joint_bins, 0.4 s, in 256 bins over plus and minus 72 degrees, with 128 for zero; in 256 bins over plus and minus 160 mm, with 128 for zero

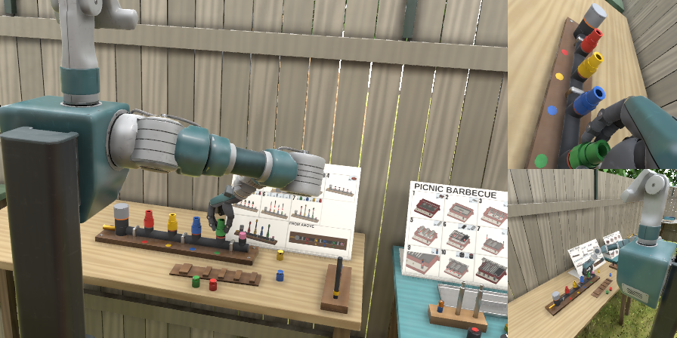R joints 65 57 -86 92 103 -43 -50, 526 -174 90, 3 0 -100, 33 94 1, 23, tips 15 26 124, 24 64 125, 6 64 125, -11 43 56, -22 42 51. Torso joints 821. Base. Camera -869 -568 745, 93 20 -30, 22 -97 5

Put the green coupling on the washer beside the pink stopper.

133 132 118 139 95 143 184 21 128 128 128 128 128 128 128 128 128 128 128 128 128 128 128 128 128 128 128
